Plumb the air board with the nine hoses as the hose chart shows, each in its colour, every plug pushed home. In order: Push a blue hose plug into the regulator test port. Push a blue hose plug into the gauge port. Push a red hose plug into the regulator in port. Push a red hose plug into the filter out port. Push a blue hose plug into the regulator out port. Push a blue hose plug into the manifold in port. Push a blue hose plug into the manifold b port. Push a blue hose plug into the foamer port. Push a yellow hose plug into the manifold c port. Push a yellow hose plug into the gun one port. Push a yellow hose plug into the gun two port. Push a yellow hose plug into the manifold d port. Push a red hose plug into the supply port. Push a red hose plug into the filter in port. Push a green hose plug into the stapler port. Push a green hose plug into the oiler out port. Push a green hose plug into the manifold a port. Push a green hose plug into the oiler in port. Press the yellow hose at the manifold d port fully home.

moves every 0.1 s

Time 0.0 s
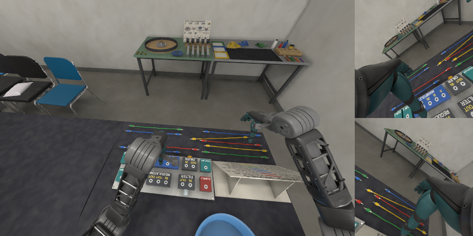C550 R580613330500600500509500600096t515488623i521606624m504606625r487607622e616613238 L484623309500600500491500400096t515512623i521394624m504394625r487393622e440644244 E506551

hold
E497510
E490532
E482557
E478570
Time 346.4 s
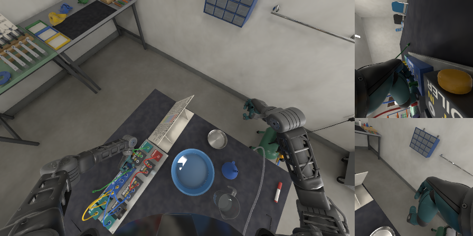C568 R587640315484599504524500597012t517528607i517566607m507544574r490541566e619623208 L420721239544553428585500552002t517465606i518443608m507454562r489456556e391622242 E500569

hold
L500499502
hold
Lm500501501
Lt502487493i503513492m500501503r501501502
Lt501497498i501501497m500502507r500501505
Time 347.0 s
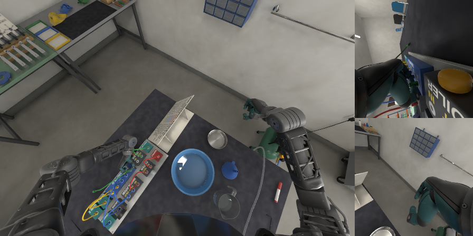C568 R587640315484599504524500597012t517528607i517566607m507544574r490541566e619623208 L420721239544553428585500552001t517466606i518442608m507455564r490457557e391622243 E500569

Lt500505500i499493499m500501506r501503507
Lt500507501i499492500m500502508r500501507
Lt500507501i499493500m500500506r500501507
Lt500504500r500501507
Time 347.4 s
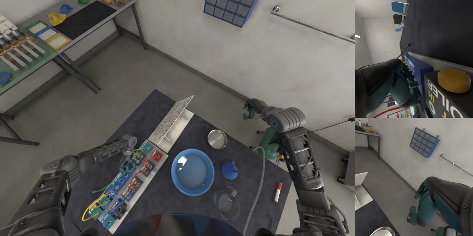C568 R587640315484599504524500597012t517528607i517566607m507544574r490541566e619623208 L420721240544553428585500552011t517472607i517434608m507457573r490459565e391622243 E500569

Lt500501500i500499500r500501506
Lt500499500i500501500
Lt500499500r500500502
hold
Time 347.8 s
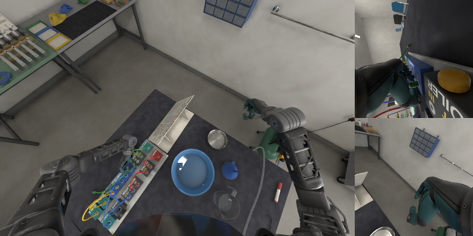C568 R587640315484599504524500597012t517528607i517566607m507544574r490541566e619623208 L420721240544553428585500552011t517472607i517434608m507456574r490460569e391622243 E500569

Lr500500499
hold
L500500500
L497496504r500499499
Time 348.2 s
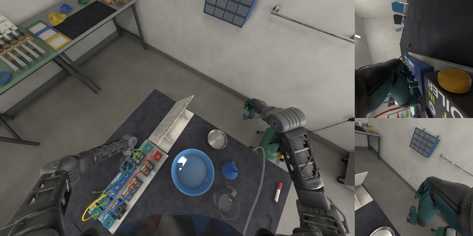C568 R587640315484599504524500597012t517528607i517566607m507544574r490541566e619623208 L419720240544553428585500552011t517472607i517434608m507456574r490460568e391622243 E500569

L492492511
L484490520502498501500
L477491526504496502500r500500499
L469492526509490506500e482483501
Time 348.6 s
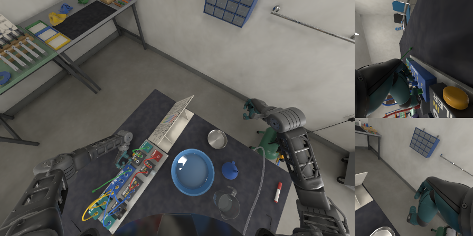C568 R587640315484599504524500597012t517528607i517566607m507544574r490541566e619623208 L412717248546557431583500555011t517472607i517434608m507456574r490460567e388619244 E500569

L463494522514484511500e473477493
L461496513518481515500
L464497505518481517500
L466499496517481519500
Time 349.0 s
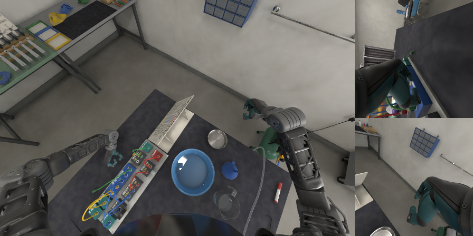C568 R587640315484599504524500597012t517528607i517566607m507544574r490541566e619623208 L397716254545580460566500575011t517472607i517434608m507456574r490460566e377609239 E500569

L466500490516480520500
L465500482513479519500
L465500475510478518500
L465500467507477514500
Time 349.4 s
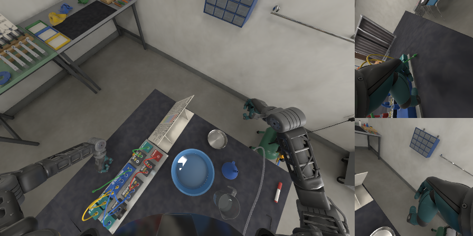C568 R587640315484599504524500597012t517528607i517566607m507544574r490541566e619623208 L383717247529595487541500591011t517472607i517434608m507456574r490460566e367599228 E500569

L465499460504476511500
L467499452502477507500
L470500448501478504500
L474501444500480503500e491477488
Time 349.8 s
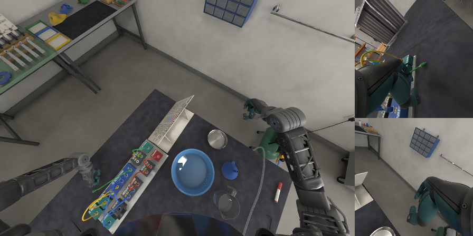C568 R587640315484599504524500597012t517528607i517566607m507544574r490541566e619623208 L369717228522597498509500600011t517472607i517434608m507456574r490460566e361590218 E500569

L477502444500481503500e493480493
L483504456500485504500e496488496
L488505466499489504500e499494502
L492506476499492504500e501498508
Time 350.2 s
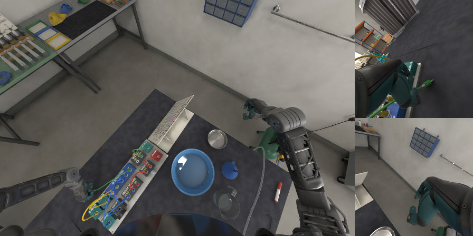C568 R587640315484599504524500597012t517528607i517566607m507544574r490541566e619623208 L363718211517599501490500599011t517472607i517434608m507456574r490460566e359584216 E500569

L494507484500495504500e502501512
L495507488500497503500e502503510
Le501502506
hold
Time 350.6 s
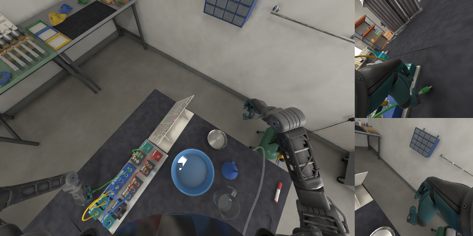C568 R586640315484599504524500597012t517528607i517566607m507544574r490541566e619623208 L361721207513599502486500599011t517472607i517434608m507456574r490460566e360585220 E500569

hold
L501506500499499500500
L501513501499496500500
L501519502500493501500
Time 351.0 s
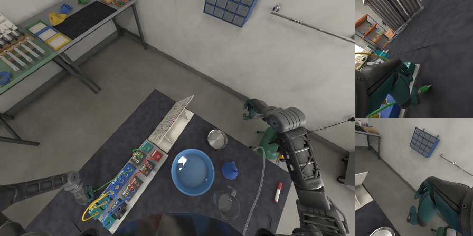C568 R587640315484599504524500597012t517528607i517566607m507544574r490541566e619623208 L361724207513599502482501598011t517472607i517434608m507456574r490460566e361587221 E500569

L499521502500491502500
L498520502
L498517501500497500500
L497513500
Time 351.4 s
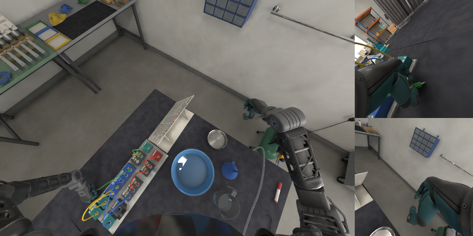C568 R587640315484599504524500597012t517528607i517566607m507544574r490541566e619623208 L360732208512599503474500597011t517472607i517434608m507456574r490460566e364596224 E500569

L496510499
hold
L500502500
hold
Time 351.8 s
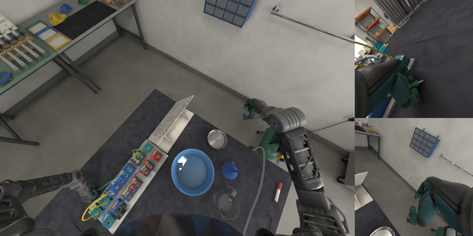C568 R587640315484599504524500597012t517528607i517566607m507544574r490541566e619623208 L360734208512599503474500597011t517472607i517434608m507456574r490460566e365599224 E500569

hold
L499499501t500495500i501505500
L497499503
Li501505500
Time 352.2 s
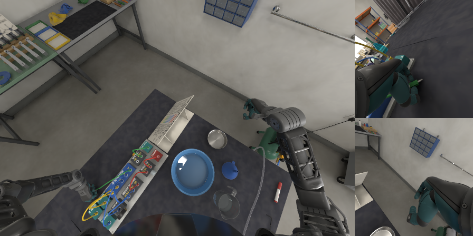C568 R587640315484599504524500597012t517528607i517566607m507544574r490541566e619623208 L359734208512599503474500597005t517468607i518438608m507456574r490460566e365598224 E500569

Li500505500
Lt500503500i500501500
Lt501496497i501506497m500500499r500500499
Lt501488493i502512492m500500497r500500497
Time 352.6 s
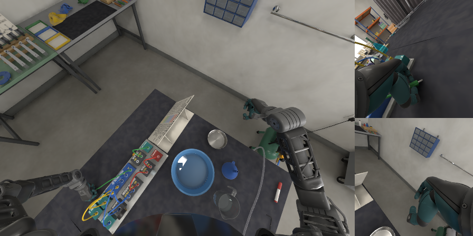C568 R587640315484599504524500597012t517528607i517566607m507544574r490541566e619623208 L359734208512599503474500597004t518468606i518441607m507456573r490460566e365598224 E500569

Lt502483491i503516490
L500497500t502483491i504516491m500500497r500500497
L500492500m500500497r500500497
L500485500t502484492i503516491m500500497
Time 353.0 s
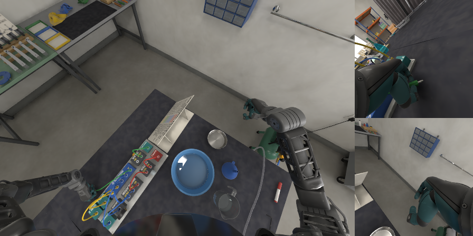C568 R587640315484599504524500597012t517528607i517566607m507544574r490541566e619623208 L359732208512599503474500597001t517465605i518442607m507456569r490460562e365597224 E500569

L500481500t502484492m500500497r500500497
L501481501m500500497r500500497
L501483501
L501490501t503484491i503517489m500500497r500499497
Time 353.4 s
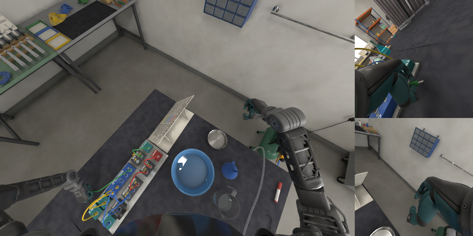C568 R587640315484599504524500597012t517528607i517566607m507544574r490541566e619623208 L359725208512599503475500597001t517465605i519442608m507456566r490460559e361589221 E500569

L500496501
hold
Lm500499498r500499499
L500500501
L501499507500500499500
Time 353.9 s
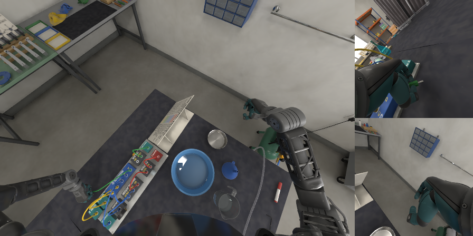C568 R587640315484599504524500597012t517528607i517566607m507544574r490541566e619623208 L359724209512599503474500597001t517465605i518442607m507455563r490458556e361588221 E500569

L501498515501500496500
L501497525502500492500
L500497533503501489500
L504498543504502484500e507513514
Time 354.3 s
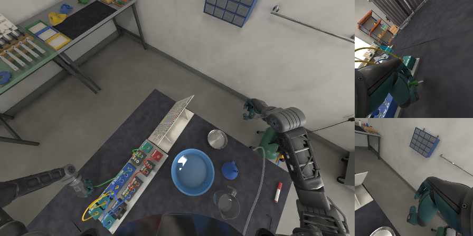C568 R587640315484599504524500597012t517528607i517566607m507544574r490541566e619623208 L360723218521598505475500597001t517465605i518442607m507455563r490458556e362590223 E500569

L509498550505504480500e511518520
L515498553505507478500
L520497552505508478500
L527496548504509479500
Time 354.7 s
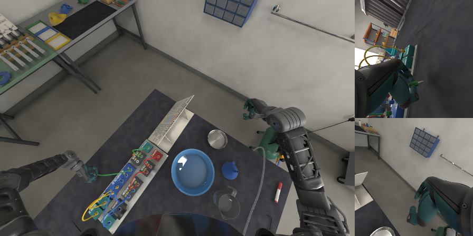C568 R586640315484599504524500597012t517528607i517566607m507544574r490541566e619623208 L366721239549587508483500599001t517465605i518442607m507455563r490458556e367598231 E500569

L534495546503510480500
L542495540501512481500
L549496534501512482500
L552494526500512484500e520510522
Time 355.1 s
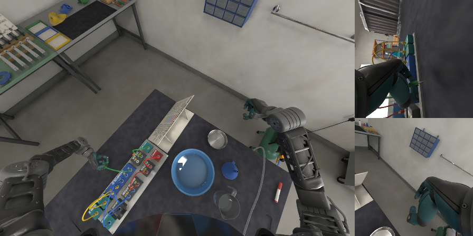C568 R587640315484599504524500597012t517528607i517566607m507544574r490541566e619623208 L384718255572570500499500600001t517465605i518442607m507455563r490458556e377608241 E500569

L553491520500512486500e515504521
L556489514499512487500
L559490505498511489500
L560494497499510493500
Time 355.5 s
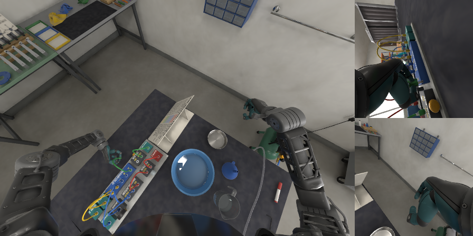C568 R587640315484599504524500597012t517528607i517566607m507544574r490541566e619623208 L407714260582555487516500599001t517465605i518442607m507455563r490458556e382608248 E500569

L558497493500509497500
L550499490500507499500e504498508
L541501489500504500500e504499507
L528504491500502500500
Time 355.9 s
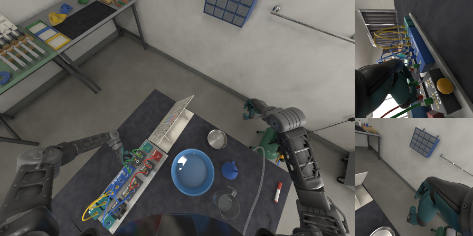C568 R587640315484599504524500597012t517528607i517566607m507544574r490541566e619623208 L428713257582553478526500597001t517465605i518442607m507455563r490458556e383608250 E500569

L519505494
L509503497
L503501499
hold
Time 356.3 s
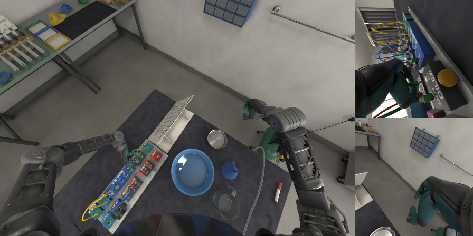C568 R587640315484599504524500597012t517528607i517566607m507544574r490541566e619623208 L433715255582553478527500596001t517465605i518442607m507455563r490458556e384609251 E500569

hold
hold
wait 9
L499502498
L499505497
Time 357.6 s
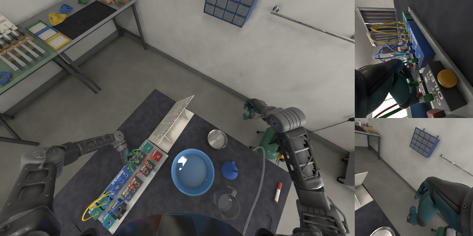C568 R587640315484599504524500597012t517528607i517566607m507544574r490541566e619623208 L433715255582553478526500596001t517465605i518442607m507455563r490458556e384609251 E500569

L499505497
L500504499
L500503500
L500503500
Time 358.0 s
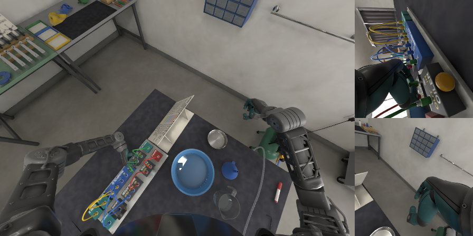C568 R587640315484599504524500597012t517528607i517566607m507544574r490541566e619623208 L432716254582553478526500596001t517465605i518442607m507455563r490458556e385610251 E500569

L498502501
L496502502
L497502501
L498503500
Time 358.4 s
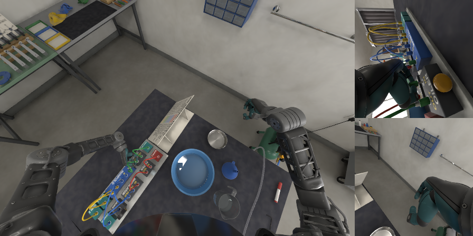C568 R587640315484599504524500597012t517528607i517566607m507544574r490541566e619623208 L431717254582553478526500596001t516465605i518442607m507455563r490458556e386611251 E500569

hold
hold
hold
hold
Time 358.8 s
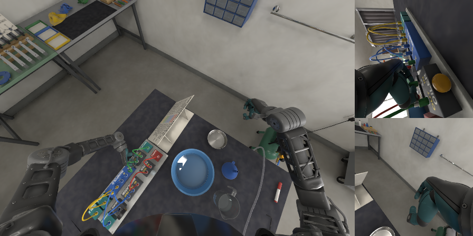C568 R587640315484599504524500597012t517528607i517566607m507544574r490541566e619623208 L431718254582553478526500596001t516465606i518442607m507455563r490458556e386611251 E500569

L498501501
L497503501
L496507501
L496510500
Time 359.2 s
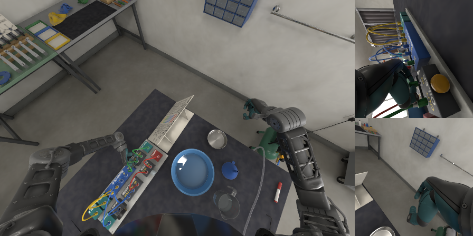C568 R587640315484599504524500597012t517528607i517566607m507544574r490541566e619623208 L431719255582552478526500596001t516465606i518442608m507455563r490458556e387612251 E500569

L497510499t504483490i504518489r500499500
L496509499
hold
L497506498500500501500
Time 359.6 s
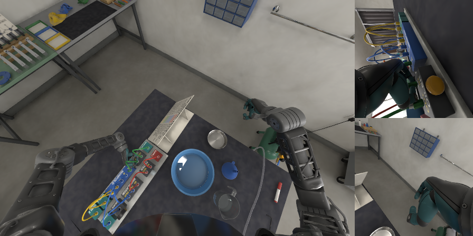C568 R587640315484599504524500597012t517528607i517566607m507544574r490541566e619623208 L431721255582552478526500596001t514465605i518442608m507455563r490457556e389614251 E500569

hold
L497503499
L498500499
L499498500
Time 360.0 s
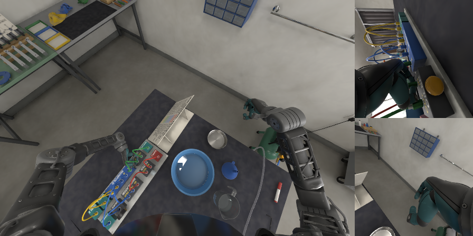C568 R587640315484599504524500597012t517528607i517566607m507544574r490541566e619623208 L431721255582553477527500596001t514465606i518442608m507455563r490457556e389614251 E500569

L499498500
hold
L499499500
hold
Lt504482489
Lt504487493i503513492m500500503r500501502
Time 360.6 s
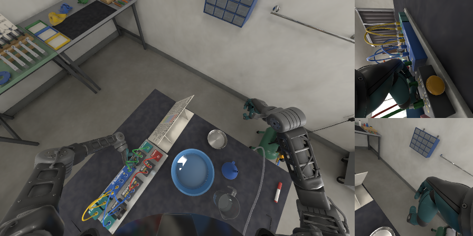C568 R587640315484599504524500597012t517528607i517566607m507544574r490541566e619623208 L431721255582553477527500596001t516465606i518443608m507455563r490457556e389614251 E500569

Lt503497498i501502497m500501506r500503506
Lt502504501i499494499m499501510r500502506
Lt501506502i499493500m499501509r500501506
Lt501506502i499493500r500501508
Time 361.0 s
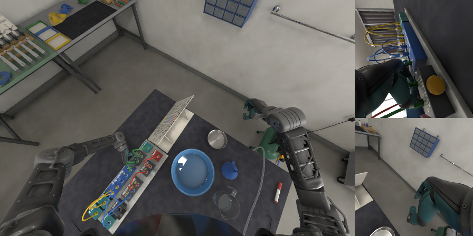C568 R587640315484599504524500597012t517528607i517566607m507544574r490541566e619623208 L431721255582553477527500596004t517467606i518439607m506457570r490459561e389614251 E500569

Lt501503500i500497500r500500508
Lt500500499r499500507
Li500501500
hold
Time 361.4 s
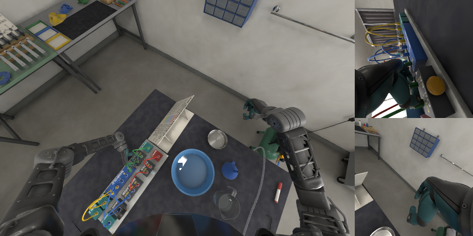C568 R586640315484599504524500597012t517528607i517566607m507544574r490541566e619623208 L430721255582553477526500596010t517471607i518435608m506457574r490460568e389614251 E500569

Lr500499501
hold
Lr500499500
L500500499r500499500
L495497500
L488493502r500500499
L478489504
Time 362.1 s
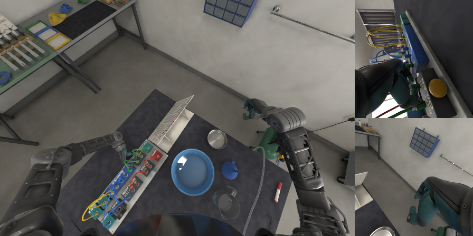C568 R587640315484599504524500597012t517528607i517566607m507544574r490541566e619623208 L427719255582553477526500596010t517471607i518435608m506457574r490459568e387613250 E500569

L468486504500501500500
L458487496500504499500r500500499e488488497
L451490486499506498500e488490495
L450491476499507497500e486491490
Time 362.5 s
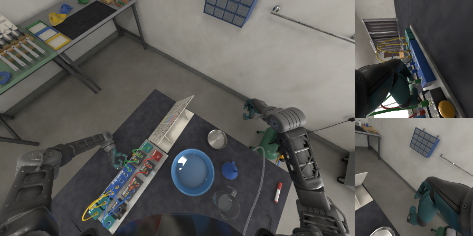C568 R587640315484599504524500597012t517528607i517566607m507544574r490541566e619623208 L410714252581551473532500595010t517471607i518435608m506457574r490459566e382608249 E500569

L454491468499507497500e483490486
L458489461500508499500
L465489456500508501500
L476489452501507502500
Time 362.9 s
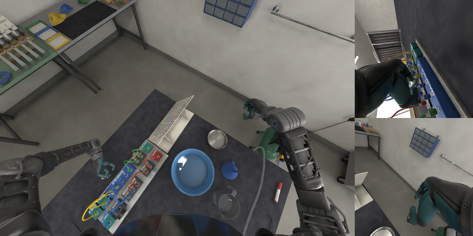C568 R586640315484599504524500597012t517528607i517566607m507544574r490541566e619623208 L394709236578551464542500591010t517471607i518435608m506457574r490459566e374602242 E500569

L489490450501506502500
L502494456501504502500
L511499467
L514502479
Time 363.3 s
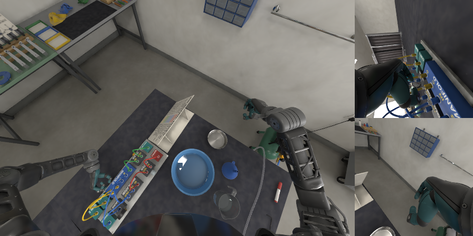C568 R587640315484599504524500597012t517528607i517566607m507544574r490541566e619623208 L395708219576553461546500589010t517471607i518435608m506457574r490459566e367595233 E500569

L512502487
L507501494
hold
hold
hold
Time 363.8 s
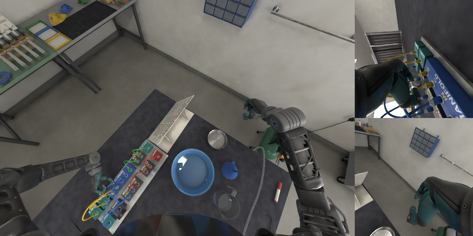C568 R587640315484599504524500597012t517528607i517566607m507544574r490541566e619623208 L397708217576553461546500589010t517471607i518435608m506457574r490459566e366595232 E500569

L504503498t500498500i500501500
L507506496t501496498i501504498m500500499r500500499e504504506
L509507495t500498500i500503500m501500500e504505506
L509506497t501496498i501505498m500500499r500500499
